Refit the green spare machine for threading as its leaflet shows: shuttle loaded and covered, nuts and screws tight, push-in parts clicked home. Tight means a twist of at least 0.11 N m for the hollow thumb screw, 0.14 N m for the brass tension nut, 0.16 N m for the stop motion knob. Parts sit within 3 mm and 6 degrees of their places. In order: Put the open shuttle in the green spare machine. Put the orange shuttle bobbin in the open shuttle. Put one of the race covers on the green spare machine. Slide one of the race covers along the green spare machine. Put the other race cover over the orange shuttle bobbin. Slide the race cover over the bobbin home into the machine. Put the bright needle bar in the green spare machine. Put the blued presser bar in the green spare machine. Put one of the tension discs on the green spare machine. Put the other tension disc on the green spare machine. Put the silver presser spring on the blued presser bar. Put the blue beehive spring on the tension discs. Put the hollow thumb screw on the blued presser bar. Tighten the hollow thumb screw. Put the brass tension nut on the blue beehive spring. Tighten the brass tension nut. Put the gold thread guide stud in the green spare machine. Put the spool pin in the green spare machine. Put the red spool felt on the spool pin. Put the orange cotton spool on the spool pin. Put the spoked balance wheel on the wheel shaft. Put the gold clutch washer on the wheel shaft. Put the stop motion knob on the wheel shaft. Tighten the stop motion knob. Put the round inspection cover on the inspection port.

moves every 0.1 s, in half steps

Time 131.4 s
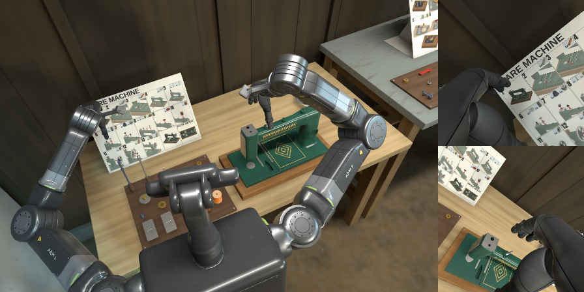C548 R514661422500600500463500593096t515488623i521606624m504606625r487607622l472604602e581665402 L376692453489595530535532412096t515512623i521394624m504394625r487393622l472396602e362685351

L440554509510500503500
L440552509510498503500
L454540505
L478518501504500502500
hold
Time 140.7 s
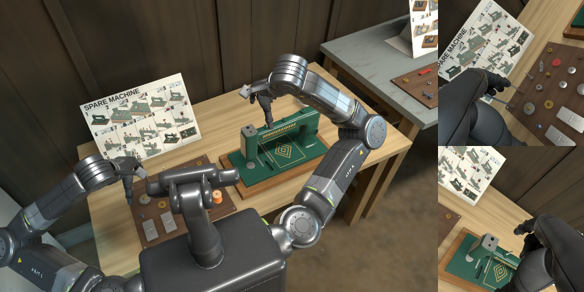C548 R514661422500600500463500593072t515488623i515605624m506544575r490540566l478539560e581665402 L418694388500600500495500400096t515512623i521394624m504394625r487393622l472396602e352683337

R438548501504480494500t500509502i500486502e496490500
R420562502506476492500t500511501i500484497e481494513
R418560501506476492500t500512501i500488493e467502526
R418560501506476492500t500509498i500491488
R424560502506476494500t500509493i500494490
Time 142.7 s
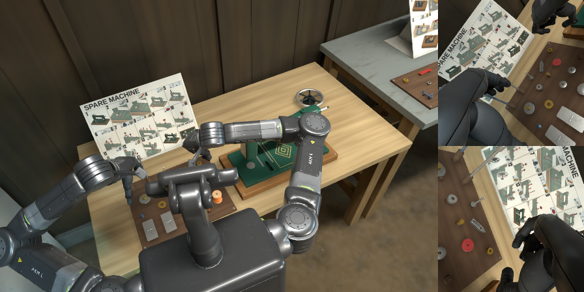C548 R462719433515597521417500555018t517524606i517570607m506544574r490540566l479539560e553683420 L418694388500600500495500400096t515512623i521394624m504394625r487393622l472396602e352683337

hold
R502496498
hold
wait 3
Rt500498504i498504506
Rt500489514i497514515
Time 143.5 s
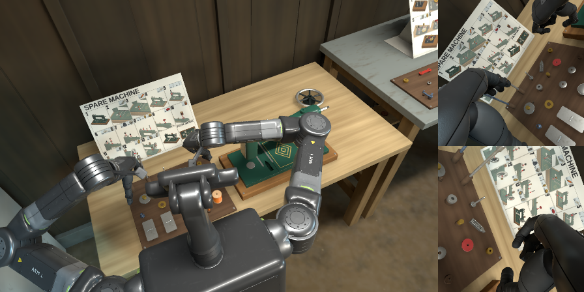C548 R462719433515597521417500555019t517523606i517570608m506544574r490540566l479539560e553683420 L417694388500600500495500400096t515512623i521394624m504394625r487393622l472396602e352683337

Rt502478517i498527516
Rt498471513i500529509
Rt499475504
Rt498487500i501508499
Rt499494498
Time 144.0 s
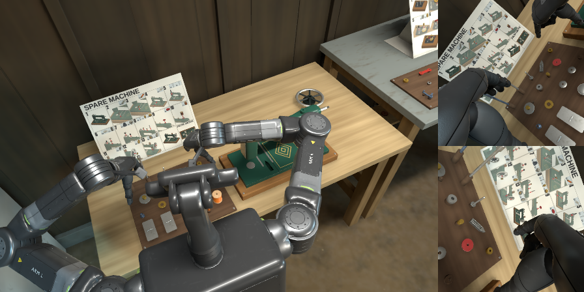C548 R462719433515597521417500556070t516490624i515605624m506544574r490540566l479539560e553683420 L417694388500600500495500400096t515512623i521394624m504394625r487393622l472396602e352683337

hold
R498500500t499504501i500498501
R484510507t500511502i500492502e486500503
R469524514t500515501i500489501
R459528516i500488501
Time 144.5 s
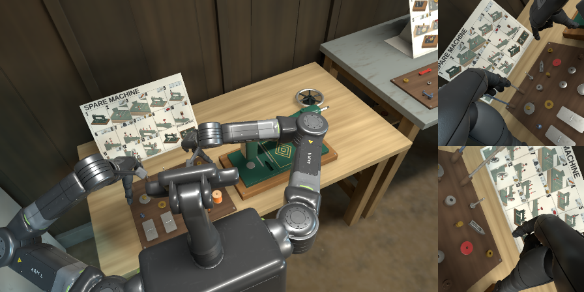C548 R460721434515597521417500556063t515494624i515600625m506544574r490540566l479539560e550683421 L418694388500600500495500400096t515512623i521394624m504394625r487393622l472396602e352683337

R457530516i500489500
R457526516i499489500
R459526514t500501498i500489500
R461528514t500507500i500489500
R463526516502500502500t500512500i500489500
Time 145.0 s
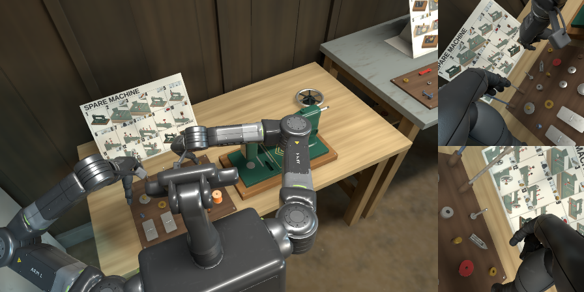C548 R448729439515597521417501556041t515506624i515580626m506544574r490540566l479539560e540687423 L417694388500600500495500400096t515512623i521394624m504394625r487393622l472396602e352683337

R467528514t500512500i500488500
R472532510t500510500i500494500
R476536507t500509500i500494500
R478536509t500509500
R479534511t500502500i500493499r500500499
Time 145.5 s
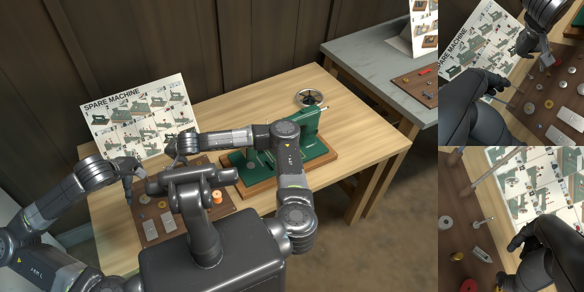C548 R440738442515597522417500556019t515522625i515568626m506543574r490540566l479539560e533692423 L417694388500600500495500400096t515512623i521394624m504394625r487393622l472396602e352683337

R481532511t501511497i502485496m500500498r500500497l500500498
R488532507t500503500i499500500m500500501r500501500l501500500
R498528502t500506499i500498499m500500499r500501500l501500500
R502526500t499498501i499508502m500500501r500500502l500500501
R502526498
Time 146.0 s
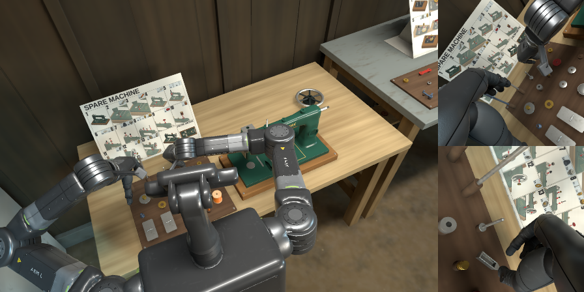C548 R437747444515597522417500556009t515529624i516562624m506544574r490541566l479539559e530696423 L417694388500600500495500400096t515512623i521394624m504394625r487393622l472396602e352683337

R502516498
hold
hold
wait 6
R502502498
R502508498
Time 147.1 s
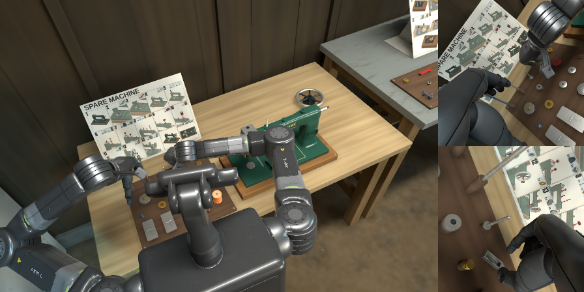C548 R437749444514597522417500556013t515527624i515566626m506544574r490540566l478539560e530697422 L417694388500600500495500400096t515512623i521394624m504394625r487393622l472396602e352683337

R500510500
R500510500
R500510500
R500510498
R500508498
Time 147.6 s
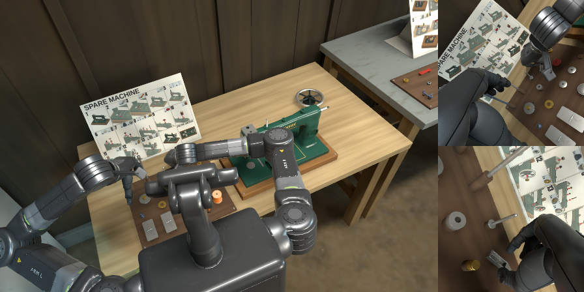C548 R437752444514597522417500555013t515527624i515566626m506544574r490540566l478539560e530699422 L417694388500600500495500400096t515512623i521394624m504394625r487393622l472396602e352683337

R500508500
R502508500
R502508498
R502510498
R500510498
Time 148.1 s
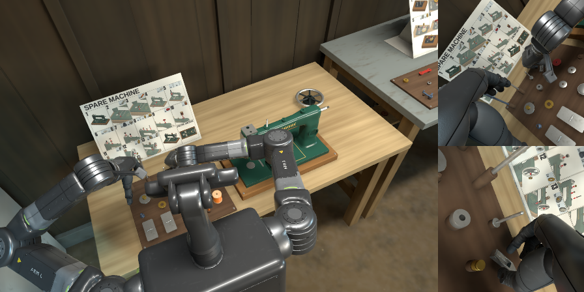C548 R437756444514597522417500556013t515527624i515566626m506544574r490540566l478539560e529700422 L417694388500600500495500400096t515512623i521394624m504394625r487393622l472396602e352683337

R502508498
R502504498
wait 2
Rt500503500i500497500
Rt500505500i500494500
hold
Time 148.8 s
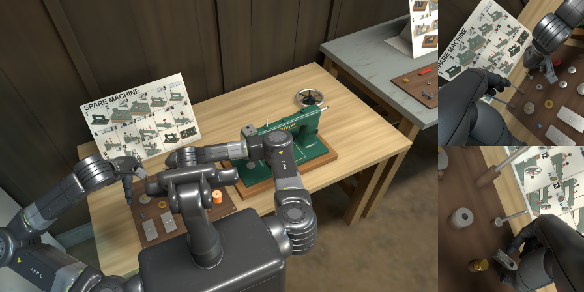C548 R437757444514597522417500556010t515529624i515564626m506544574r490540566l478539560e529701422 L417694388500600500495500400096t515512623i521394624m504394625r487393622l472396602e352683337

Rt500504500i501494500
Rt500503500i501494500
Rt500503500i501494500
R502500498t500504500i501493499
Rt500502499i500495498
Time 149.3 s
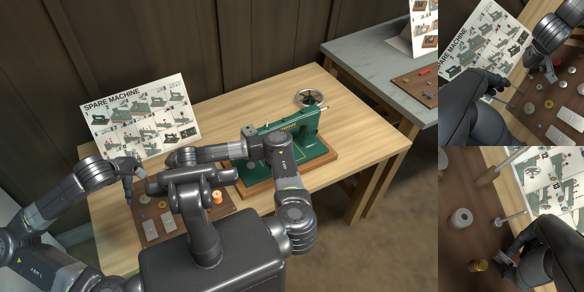C548 R437756444514597522417500556003t515533624i516558627m506544574r490540566l478539560e529701422 L417694388500600500495500400096t515512623i521394624m504394625r487393622l472396602e352683337

Rt500506498i501492497m500500499r500500498l501500499
Rt501511496i502488495m500500497r500500497l501500497
hold
Rt501512497m500500497r500500497l501500497
Rt501510497i501490497m500500497r500500497l501500497
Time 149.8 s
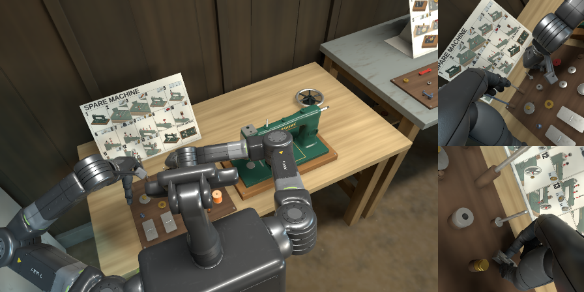C548 R437757444514597522417500556001t515534624i516557625m506544571r490540563l479539557e529701422 L417694388500600500495500400096t515512623i521394624m504394625r487393622l472396602e352683337

Rt501511497i501489496m500500497
Rt501509497i501490497m500500497r500500497l500500498
Rt501511497i502489496m500500497l500500498
Rt501509497i501490497m500500497r500501497l500500498
Rt502511497i502489496m500500497l500501498
Rm500500497r500501498
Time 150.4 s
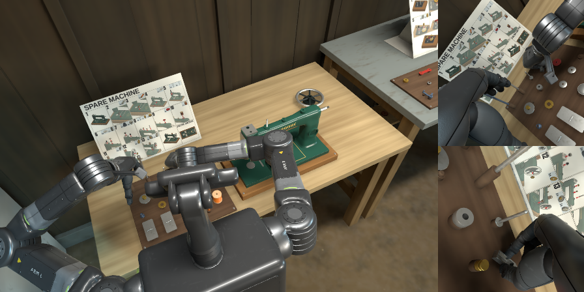C548 R437757444514597522417500556002t515534624i516556626m507544565r490541558l479540552e529701422 L417694388500600500495500400096t515512623i521394624m504394625r487393622l472396602e352683337

R502498500r499501498
R502490500m500501498l500501499
R502482500t501510497i501491497r499501499
R500476498t501506498i501494498r500502499l500501500
R502474498t501505499i501496499m500500501r500501501
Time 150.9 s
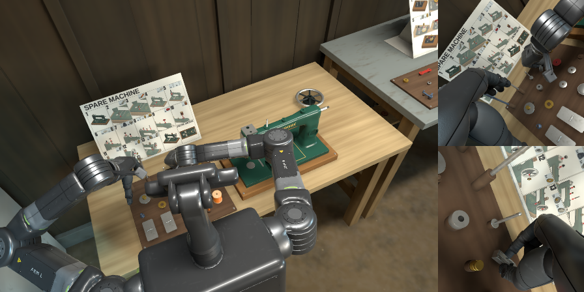C548 R437754444514597522417500555002t515534624i516557626m507545563r490542556l478541551e530699422 L417694388500600500495500400096t515512623i521394624m504394625r487393622l472396602e352683337

R502468500m500499502r500500502l500500502
R504458502m500499503
R504454500i500494498r500500502
R506454500
R506456500
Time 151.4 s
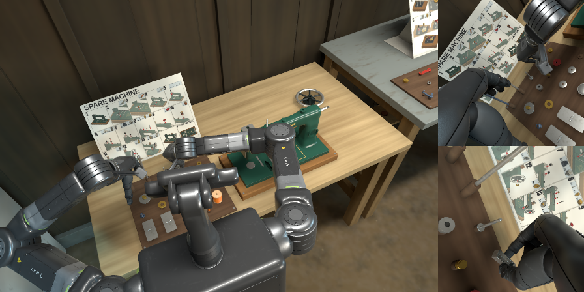C548 R438744444514597522417500555002t516533624i516557626m507544566r490542559l478541553e530694423 L417694388500600500495500400096t515512623i521394624m504394625r487393622l472396602e352683337

R508450500
R522434503510496505500
R538416506521490511500
R549404509527488515500
R549404509527488515500
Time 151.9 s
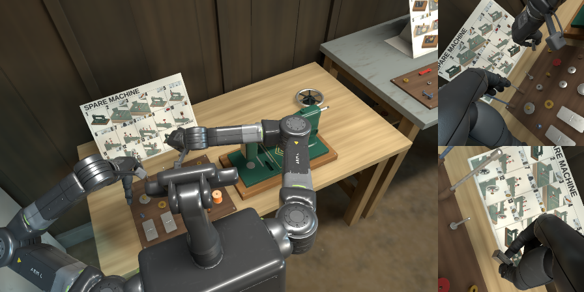C548 R445724447505593536414485549002t516533624i516557626m507544566r490542559l478541553e541687423 L417694388500600500495500400096t515512623i521394624m504394625r487393622l472396602e352683337

R549406509527488515500t500507498i501494498
R547408509527488515500t500506498
R544408508527488515500i501495498
R544410506525490515500m500500501
R544410508525490515500
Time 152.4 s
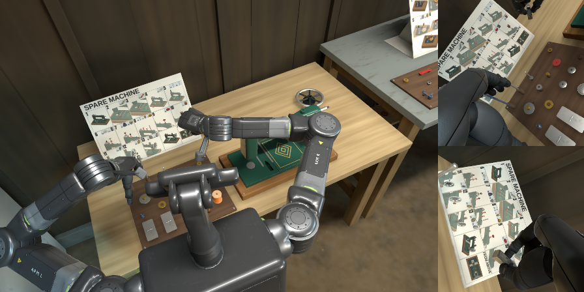C548 R456700450489581557413464534002t515534624i516557625m507544567r490542559l478541553e559681418 L417694388500600500495500400096t515512623i521394624m504394625r487393622l472396602e352683337

R542414508525490513500
R528444506517492509500
R512476501
hold
hold
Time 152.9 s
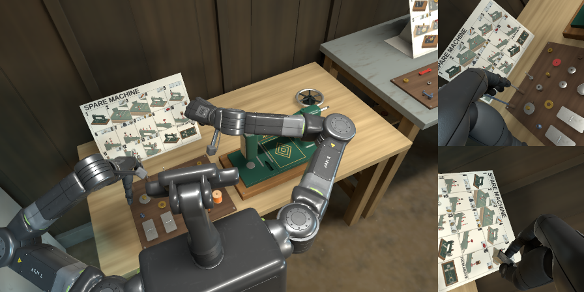C548 R461691452482575564414456526002t515534624i516557625m507544567r490542559l478541553e568679414 L417694388500600500495500400096t515512623i521394624m504394625r487393622l472396602e352683337

hold
hold
R500498496
hold
hold
hold
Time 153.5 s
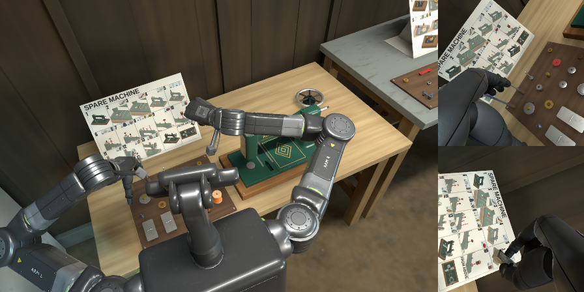C548 R460691451482575564414457526002t515534624i516557625m507544567r490542559l478541553e568679414 L418694388500600500495500400096t515512623i521394624m504394625r487393622l472396602e352683337

R480488459473484524500
R460476420447468547500
R459452404431464564500
R467432410430466568500t501507498i501493498m500500499l501500500
R482410423428470572500t501508498i501492498m500500498r500500499
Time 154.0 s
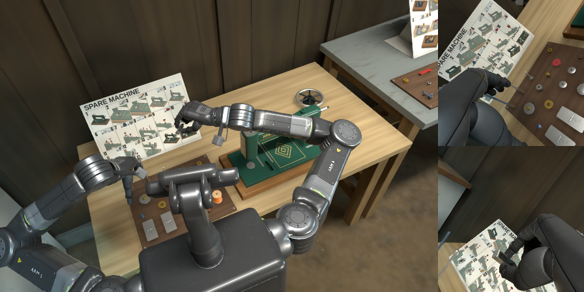C548 R450680430436575515432435533002t515534624i516557626m507544567r490542559l478541553e572683411 L418694388500600500495500400096t515512623i521394624m504394625r487393622l472396602e352683337

R497394440428472572500t501509497i501491497m500500497r500500498l500500499 L500498498
R518376461428476576500t501510497i502490497l500501498
R535370478430482576500t501511496i502489496m500501498r500501498
R544390496439488563500r500501498e523514483
R542414508449490549500e515514487
